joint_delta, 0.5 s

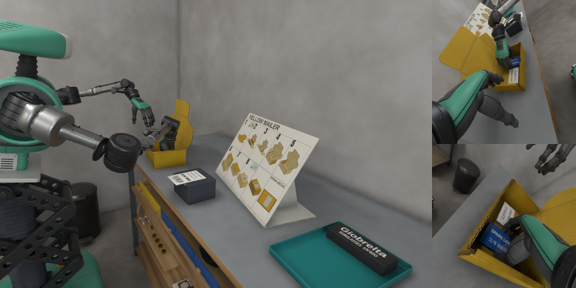R joints 73 35 -64 88 85 -64 -42, 567 -52 799, 10 -2 -99, 13 99 0, 50, tips 15 12 124, 21 77 125, 4 77 125, -13 75 121, -27 73 109. L joints 86 62 -64 104 103 -69 -28, 522 175 932, 1 -2 -100, -38 92 -2, 96, tips 15 10 124, 21 -103 125, 4 -104 126, -13 -104 122, -28 -101 104. Torso joints 174. Base. Camera 139 -1103 1224, 54 79 -29, 83 -55 4

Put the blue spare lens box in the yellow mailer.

R500498500497501500499513t500493500i500509500m500508500r500509500l500509500 L500500500499500500500500t500500501i500499500m500500500r500500500l500499500 B500500500
